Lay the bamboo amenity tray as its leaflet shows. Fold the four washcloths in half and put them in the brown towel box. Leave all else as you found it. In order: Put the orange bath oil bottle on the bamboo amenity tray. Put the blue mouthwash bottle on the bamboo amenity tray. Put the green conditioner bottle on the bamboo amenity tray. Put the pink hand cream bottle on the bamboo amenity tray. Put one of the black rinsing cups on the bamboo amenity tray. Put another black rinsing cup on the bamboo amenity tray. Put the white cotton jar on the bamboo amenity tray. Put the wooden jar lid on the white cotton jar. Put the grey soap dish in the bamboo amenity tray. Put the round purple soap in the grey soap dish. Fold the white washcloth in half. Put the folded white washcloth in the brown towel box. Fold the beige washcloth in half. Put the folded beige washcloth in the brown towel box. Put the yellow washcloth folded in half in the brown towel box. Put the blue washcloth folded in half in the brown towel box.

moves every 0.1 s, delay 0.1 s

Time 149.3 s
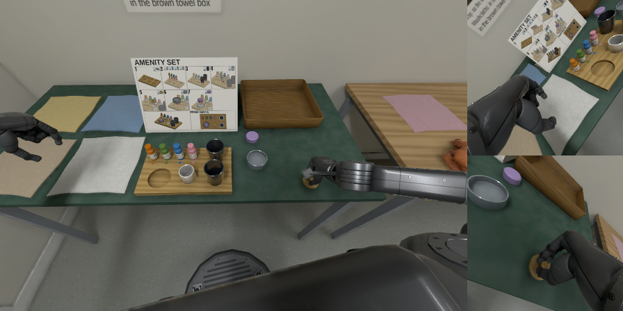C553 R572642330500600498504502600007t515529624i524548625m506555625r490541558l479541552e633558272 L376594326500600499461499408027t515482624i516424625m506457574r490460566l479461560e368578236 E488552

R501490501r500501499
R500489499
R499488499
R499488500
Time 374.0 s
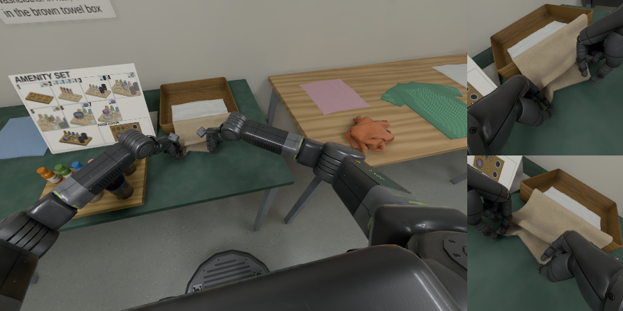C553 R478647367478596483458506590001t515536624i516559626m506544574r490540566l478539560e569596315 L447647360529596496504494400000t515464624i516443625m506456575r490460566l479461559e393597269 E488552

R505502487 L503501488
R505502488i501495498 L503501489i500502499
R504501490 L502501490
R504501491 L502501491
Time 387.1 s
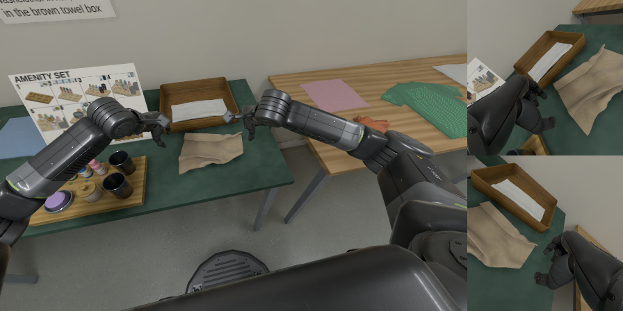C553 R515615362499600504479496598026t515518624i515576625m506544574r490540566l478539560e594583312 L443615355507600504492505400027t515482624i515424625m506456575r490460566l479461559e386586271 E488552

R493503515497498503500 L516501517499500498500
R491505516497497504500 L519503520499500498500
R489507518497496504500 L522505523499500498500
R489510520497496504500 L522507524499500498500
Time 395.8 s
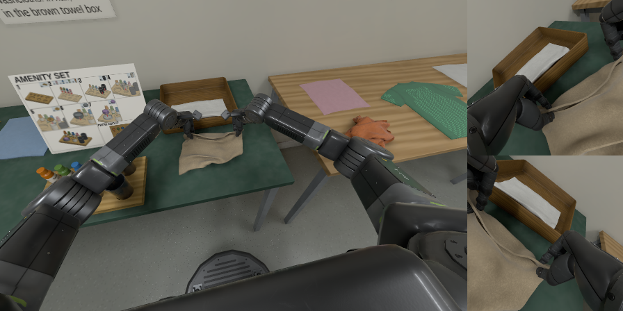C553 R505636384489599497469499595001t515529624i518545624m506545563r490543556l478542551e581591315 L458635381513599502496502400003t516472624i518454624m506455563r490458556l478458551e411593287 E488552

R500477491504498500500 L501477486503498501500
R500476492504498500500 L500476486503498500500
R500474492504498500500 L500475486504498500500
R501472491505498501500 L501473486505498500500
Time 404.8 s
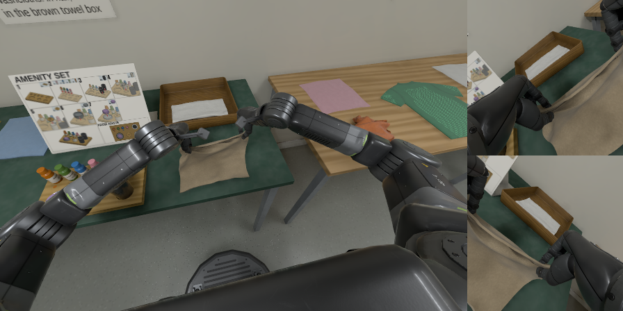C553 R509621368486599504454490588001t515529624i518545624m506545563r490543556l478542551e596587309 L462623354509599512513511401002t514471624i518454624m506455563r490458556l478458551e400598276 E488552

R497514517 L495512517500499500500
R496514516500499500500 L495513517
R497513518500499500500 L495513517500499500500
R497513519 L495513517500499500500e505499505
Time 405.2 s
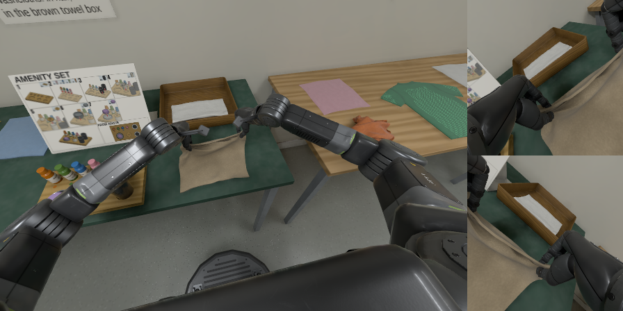C553 R508627374487599503453491588001t515529624i518545624m506545563r490543556l478542551e593588310 L460628360509599512514510401002t514471624i518454624m506455563r490458556l478458551e402599277 E488552

R497513519500499500500 L495512517e505498505
R496514519 L494512516500499500500
R497513518 L495512515500499499500
R497512516500500499500 L495513514
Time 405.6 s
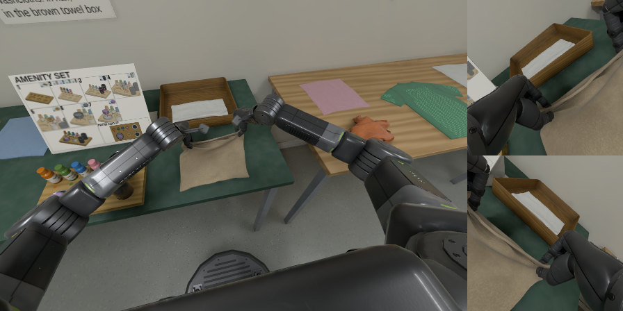C553 R506633382487599503451491587001t515529624i518545624m506545563r490543556l478542551e588590312 L459634367509599511515510402002t514471624i518454624m506455563r490458556l478458551e405599279 E488552

R497510515 L495512514500499500500
R497508515500500499500 L495510513
R497508514e488497507 L495508513499500500500
R497507512500500500500 L495506511
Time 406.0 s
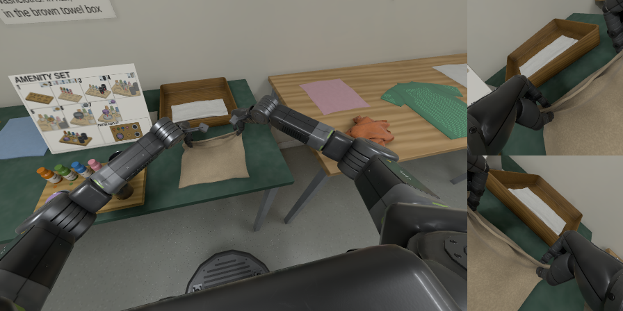C553 R505638388487599502451492587001t515529624i518545624m506545563r490543556l478542551e582590314 L457640373510599511516509402002t514471624i518454624m506455563r490458556l478458551e408599280 E488552

R497506511500500500500 L496505510
R498504509 L497504508500500500500
R498504507500500499500 L498504507
R498503505 L498503505
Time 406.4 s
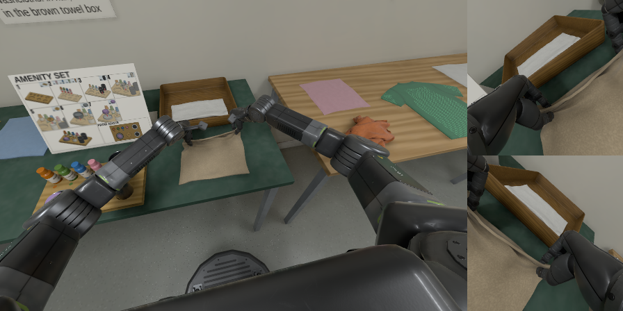C553 R503642392487599501451493587001t515529624i518545624m506545563r490543556l478542551e578590316 L456643377510599509516508402002t514471624i518454624m506455563r490458556l478458551e410599282 E488552

L499502503500500500500
R500498501500500500500
L499498499
hold
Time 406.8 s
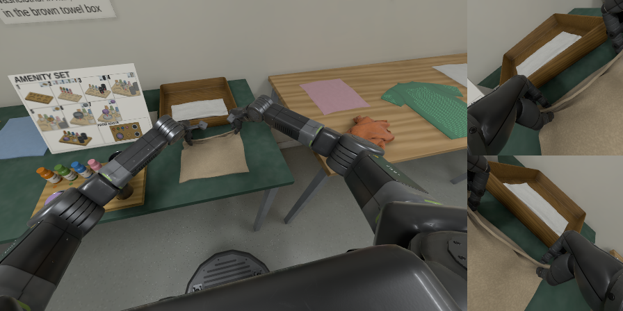C553 R503643394488599501451494587001t515529624i518545624m506545563r490543556l478542551e576590317 L456644379510599509516507402002t514471624i518454624m506455563r490458556l478458551e411598283 E488552

hold
hold
Rt501513497i501493497m500500501r500500501l500500501 L499499501t502487496i501508496m500500501r500500501l500500501
R500499500t501501499i499510502m500499505r500498504l501498503 L498498504t501499499i498490501m500501505r500501504l500500503
R500498501t500489500i498527503m500498508r500498508l501498507 L498497506t501511500i498476502m500499507r501502508l500501505
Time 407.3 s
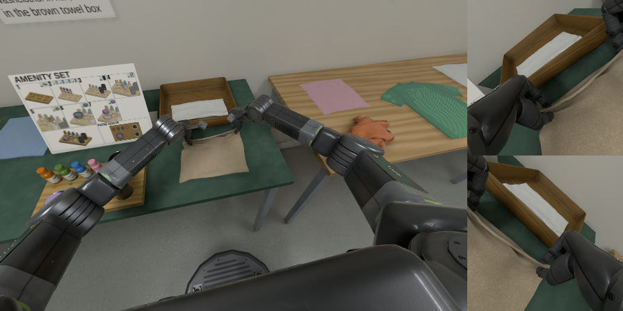C553 R503643394488599501451494587001t515529624i518545624m506545563r490543556l478542551e576590317 L455644379510599509516507402002t514471624i518454624m506455563r490458556l478458551e411598283 E488552

Rt500485500i498529502m500500506r500498508l500499504 L497497507t501515500i498473501m500501509r500501505l501502504
R499497500t500485500i499527499m500501505l500499502 L498497507t500515500i499474500l500501503
R499498500t500492500i499513499m500501503r500499503l500500502 L498497507i499486500m500501504r500500502
R499496500t500497500m500500504 L499496505t500503500l500500502
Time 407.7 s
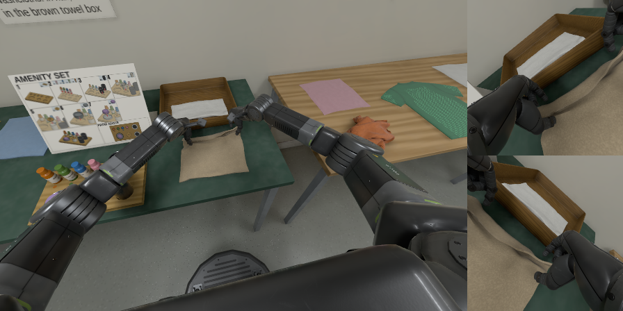C553 R503643395488599501451494587027t515517624i516574626m506544571r490541565l478540556e575589317 L454644382510599509516507402027t515483624i516427625m506456572r490459563l478460556e413597285 E488552

R500494500r500500501 L500494504m500500501r500500502
R501491499l500500501 L500490502r500500502
R501488498t500501500 L500487501l501500501
R500485497 L500484499
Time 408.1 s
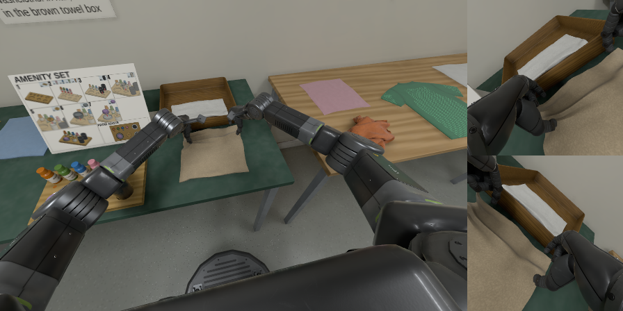C553 R503641395488599501451494587033t515514624i515579625m506544574r490540566l478540559e576589317 L454642384510599509516507401033t515486624i515421626m506456574r490459565l478460558e414596286 E488552

R499482497l501499501 L500483497e495492503
R499479495500501500500 L500480494l500501501
R499477492499502499500 L500478492499501501500
R499478487499504496500 L498478489497502503500
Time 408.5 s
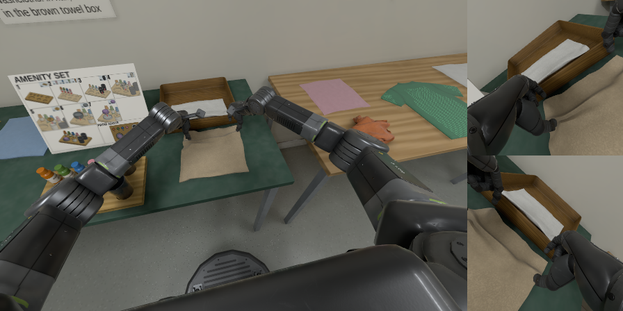C553 R503634394488599501451493587032t515514624i515579625m506544575r490540566l479539560e577587318 L454635384510599509516508402033t515486624i515421626m506456574r490459566l479460559e411593287 E488552

R497480484498506494500 L495480486495504504500
R497484482498507492500 L494483484495505504500
R498486481498508493500 L494486483495506505500
R500490480499507494500 L495489483495505504500
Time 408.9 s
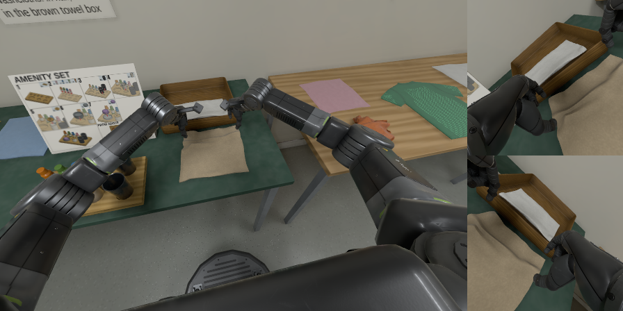C553 R503626388497600499459499591032t515514624i515579625m506544575r490540566l479539560e578583319 L452627378505600503510503401033t515486624i515421626m506456574r490459566l478461559e407589287 E488552

R502494481499505496500 L497492483496504503500
R503497483499503498500 L497495483498503502500
R504499484 L499498483
R505500485500501500500 L500499485500501500500
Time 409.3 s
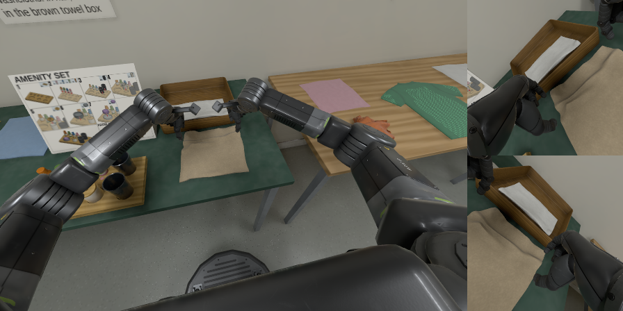C553 R503624380501600498465502594032t515514624i515579625m506544575r490540566l479539560e580584319 L451624371501600499504499400033t515486624i515421626m506456574r490459566l478461559e403589285 E488552

R505500486 L501499486
R504500488e507498498 L501500488
R503499491 L500500491
R502499494 L500499495500501500500
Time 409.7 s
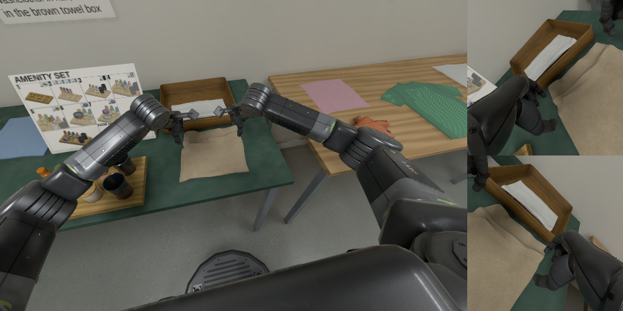C553 R505625376501600498466502594032t515514624i515579625m506544575r490540566l479539560e583584317 L451625367501600499504499400033t515486624i515421626m506456574r490459566l478461559e401590283 E488552

L500499497
hold
hold
hold
R500505499499501501500i500499500 L502505501500500498500i500501500
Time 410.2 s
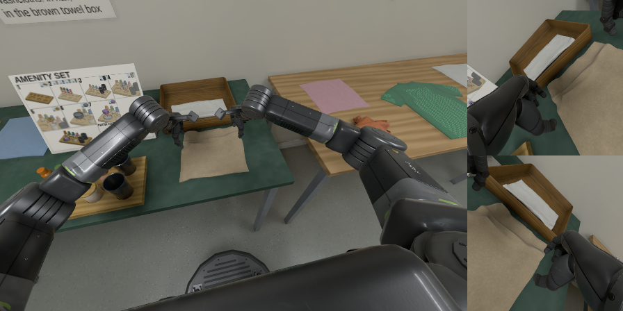C553 R506625375501600498466502594032t515514624i515579625m506544575r490540566l479539560e584584317 L451625365501600499503499400033t515486624i515421626m506456574r490459566l478461559e401590282 E488552

R500511500499501503500t500505500i500495500m500500499r500500499l500500499 L504512503500501496500t500495500i500505499m500500499
R500519501498501504500t500502500i500498500m500499500r499500500l500501500 L505520504500501495500t500498500i500502500m500500501
R501522502499501504500t500503500i500497500r499500500 L505523504500501495500t500497500i500503500m499500500
R500523501499501503500t501508499i501492499m500500498r500500499l500500499 L504524503t501492499i501507499m500500499r500500499l501500499e503508496
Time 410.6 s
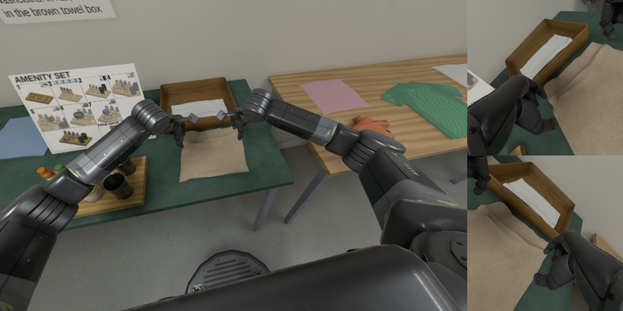C553 R506629375498600496467503594028t515517624i515576626m506544574r490540566l479539559e584586316 L453629367505600498502498400029t515484624i515424625m506456574r490459566l478461559e402592281 E488552

R499522499t500501500i500497500m500501500r501500500l500499500 L501523501501501498500t500499500i500502500m500500499r500501500l501500500
R499520499i500501500 L499519500t500494499i500507499r500500499l500500499
R499518499m500500501l500500501 L498517498t499502501i499497501m500500501r500500501l500500501
R500515499i500502500 L499515498
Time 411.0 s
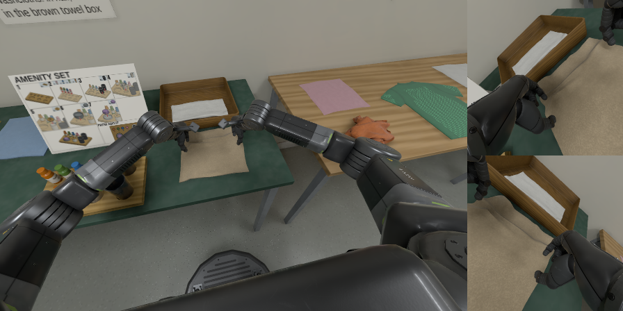C553 R505639375495600495467503594025t515519624i515574625m506544574r490540566l479539559e583591313 L453640368508600499501499400022t515479624i515429625m506456573r490460565l479461559e403596279 E488552

R500512499 L500513498
R501508499 L501509499i500499500
R501506499 L501507499
hold
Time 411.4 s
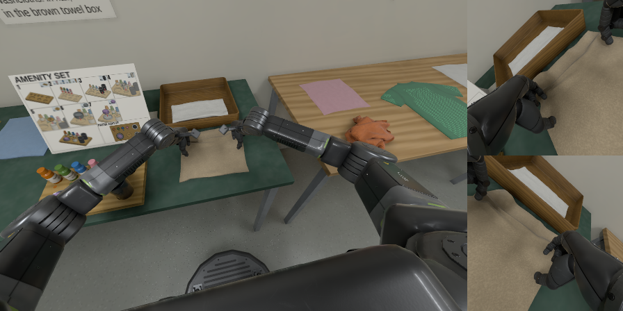C553 R505644375495600495467503594026t515518624i515575625m506544574r491540566l478539560e583592313 L454645367508600499501499400026t515481625i515425626m506456574r490460566l479461560e403598278 E488552

hold
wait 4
L500498500
hold
hold
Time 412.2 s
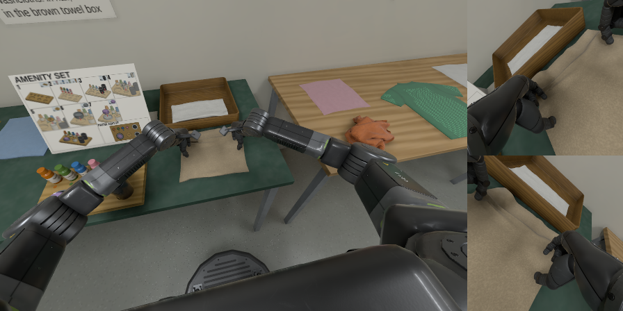C553 R506645375495600496467503594026t515518624i515575625m506544574r491540566l478539560e583593313 L454645368508600499501499400026t515481625i515425626m506456574r490460566l479461560e404598278 E488552

hold
R500500499 L500500499
R500502499 L500502499
R500503498 L500503499
R499503498 L500504499
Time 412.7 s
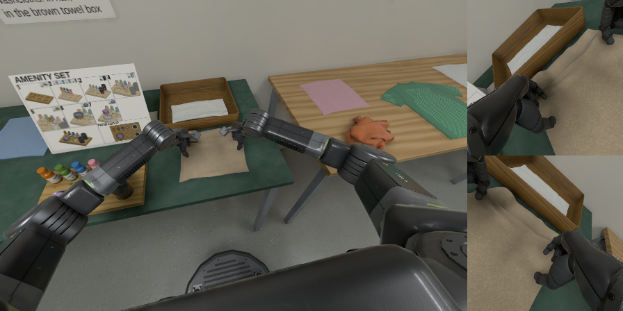C553 R506646375495600496467503594026t515518624i515575625m506544574r491540566l478539560e583593312 L454646368508600499501499400026t515481625i515425626m506456574r490460566l479461560e404598278 E488552

R499503499 L501504499
R499504499 L501504499
R500504499 L500504499
R500505499 L500504499
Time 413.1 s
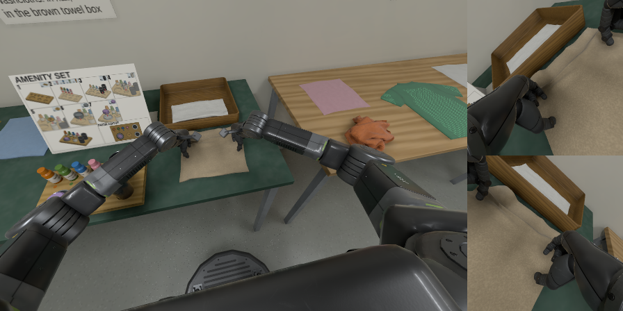C553 R505647376495600496467502594026t515518624i515575625m506544574r491540566l478539560e582594312 L454647368508600499501499400026t514482625i515425626m506456574r490460566l479461560e404599278 E488552

R500505499 Li500499500
L500505499
Rt501501500
Lt501500499
hold
Rt501502500
hold
Lt502499500
Li501498500
Rt501503500i500498500 Lt501498501i500502500
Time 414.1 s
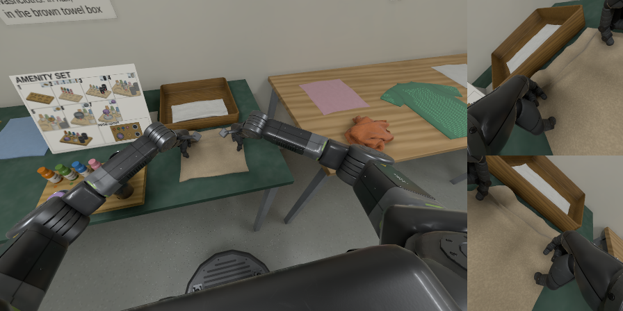C553 R505647376495600496467502594026t515518624i515575625m506544574r491540566l478539560e582594313 L454648369508600500501500400026t515482624i515425625m506456574r490460566l479461560e405599279 E488552

Rt501505500i500496500 Lt500496501i500505500
Rt500505500 Li500504500
Ri500495500 Lt500495500i500505500
Rt500501500 L500505498t501494500i500506500
Ri500494500
Lt501498500i500507500
Rt501501500i501493500 Li500508499
Rt501502500i501496499 Lt502496499i501505499
Rt501508499i501492498m500500499r500500499l501500499 Lt502491499i502509498m500500499r500500499l500500499
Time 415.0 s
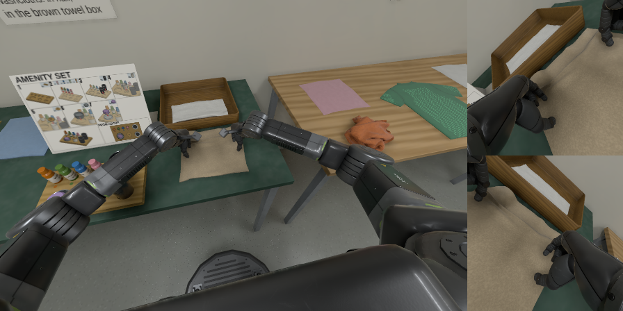C553 R505647376495600496467502594026t514517624i515573626m506544574r491540566l478539560e582594313 L454647368509600500501499400024t514482625i514429626m506456574r490460566l479461560e405599279 E488552

Rt501513498i501487497m500500497r500500497l501500497 Lt502486498i502512497m500500497r500500497l501500497
Rt501514498i501487497 Lt502485498i502513497
Rm500500497r500500497l501500497 Li501509498m500500497r500500497
Ri501495499m500500497r499500497l501500497 Lm500500497r500500497l501500497
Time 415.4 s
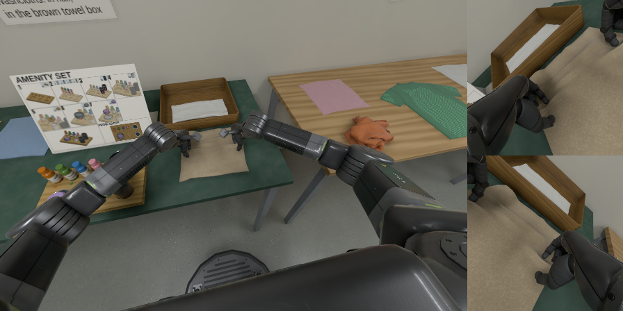C553 R505647376495600495467503594016t514521624i516561623m507544571r491540563l479539557e582594313 L454648368508600499501499400013t514477624i517442623m506457571r490460563l479461557e404599279 E488552

Rt502511499i501497500m500500497 Lt502488498i500502500m500500497
Rm500500497r500500497l500500498 Lt502488498i500502500m500500497r500500497
Rt502512498i500497500m500500497r500501497l500500498 Lt502487498i500503500m500500497r500500497l500500498
Rt502513498i500496500m500500497l500500498 Lt502487497m500500497l500500498
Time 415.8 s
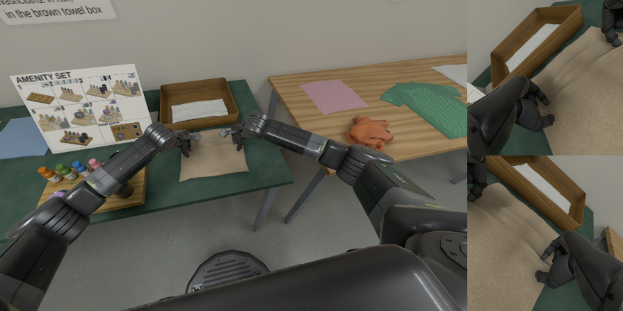C553 R505647376495600495467503594014t514522624i517559623m507544567r490540560l479539554e582594313 L454648368508600499501499400011t514476624i517443623m506456568r490460561l480461555e404599279 E488552

Ri500496499m500500497r500501498l500501498 Lt502487497i500503499m500500497r500499497
Rt501513498i500496499r500501498 Lt502487497i500503499m500500497l500499498
Rm500501498 Lm500499498
Rl500501499 Lr499499498
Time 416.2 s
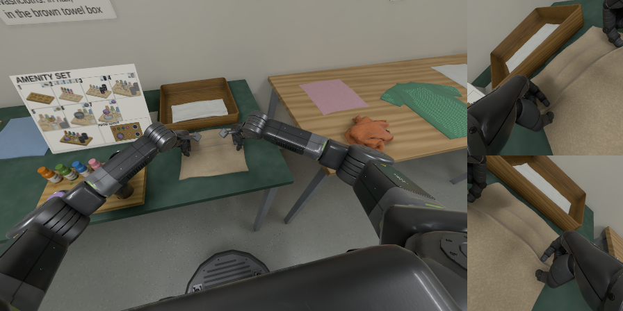C553 R505647376495600495467503594010t514524624i517555623m507544564r490541557l479540552e582594313 L454648368508600499501499400005t515471623i517446623m507456564r490459558l479460552e404599279 E488552

Rt502513498i500498500m500501499r499501499 Lm500499499l500499499
Rl500501499 Lt501491498r499499499
Rt502514497i501497499l500501499 Li500502499r500498499l500499500
Rr500501499 Ll500499500
Rt502518496i501493498 Lt502487497i501506498
Rt502518495 Lt502486497i501507498
R500503502
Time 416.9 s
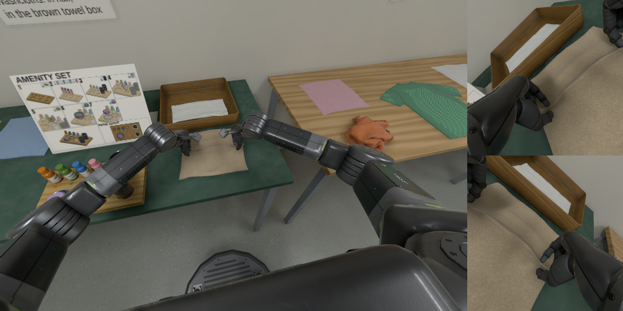C553 R505647376495600495467503594006t515527624i517552622m507545563r490543556l478542551e582594313 L454648368508600499501499400003t515469623i517447622m507455563r490457556l478458551e404599279 E488552

Rt502517495i501495498 L499503502t501487497i501507498
hold
Ri501494498 L499503501t501486496i501508497
R500502501
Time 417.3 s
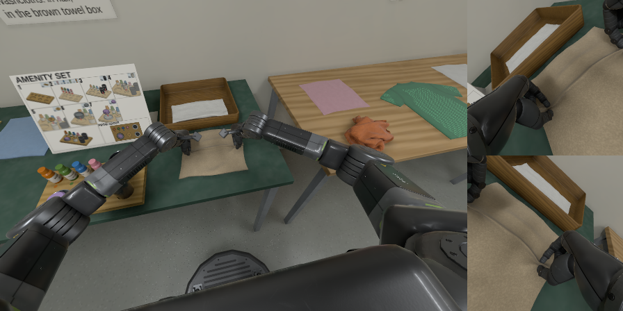C553 R505647376495600495467503594000t515532623i517550622m507545563r490543556l478542551e582594313 L454648368509600499501499400000t515467624i517448623m507455563r490457556l478458551e404599279 E488552

Rt501514496 Lt501486496
Ri501493497
Rt501515496
Li501509497
hold
Ri501492497 Lt502486496
Lt502485495i502509496
L499502500
R500501501t502516496 L499501500i502509496
R500500501t502516495 L499499501
R500498500 L499498501
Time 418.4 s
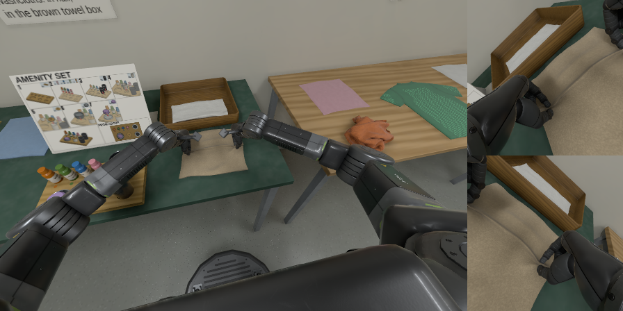C553 R505647376495600495467503594000t515533624i517550623m507545563r490543556l478542551e582594313 L454647368508600499501499400000t516466624i518449623m507455563r490457556l478458551e405599279 E488552

R501495500i502491497 L499496501
R501493500 L499495500
R500492499 L500492499
R499491498t501515495i501490495 L500491498
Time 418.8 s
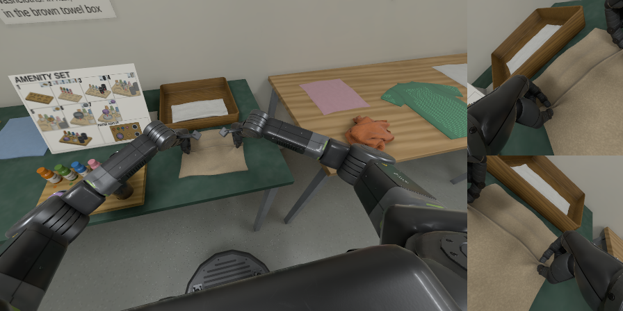C553 R505646375495600495467503594000t515534624i518550624m507545563r490543556l478542551e583593312 L454646368508600499501499400000t516465623i518448623m507455563r490457556l478458551e404599278 E488552

R499490499 L500489498
R500490499 L500489498
R500490499t502515495i502489496 L500489499
R500490499 L500490499
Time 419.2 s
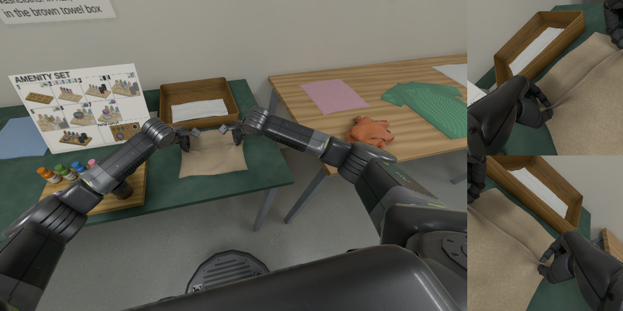C553 R505642375495600496467502595000t514535624i517551624m507545563r490543556l478542551e583592313 L454643368508600499501499400000t516465623i518448623m507455563r490457556l478458551e404598279 E488552

R500490500 L500490499
R500491500 L500491500
R500492499t502516495 L500491500
R500492499 L500491500
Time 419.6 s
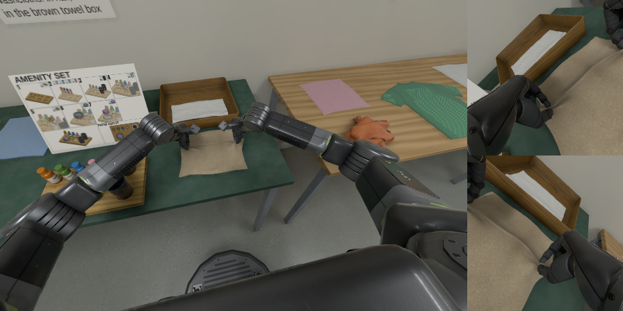C553 R505639375495600496467503595000t515534624i517550624m507545563r490543556l478542551e583591313 L454639368508600499501499400000t516465623i518448623m507455563r490457556l478458551e403596279 E488552

R500492499i502489495 L500491499
R500492499 L500493499
R500495498t502516495 L500495499
hold
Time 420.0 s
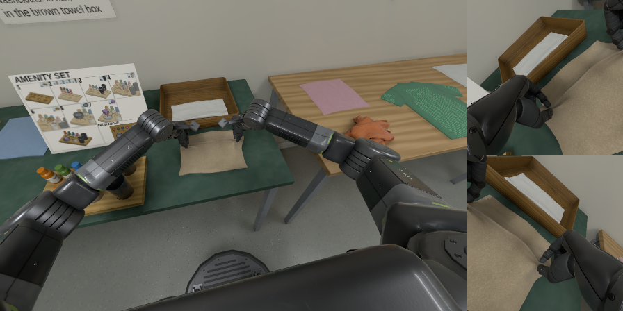C553 R505636375495600496467502595000t515535624i517551624m507545563r490543556l478542551e584590314 L454636368508600499501499400000t516465623i518448623m507455563r490457556l478458551e403595280 E488552

Ri502488495
hold
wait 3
L500500498
hold
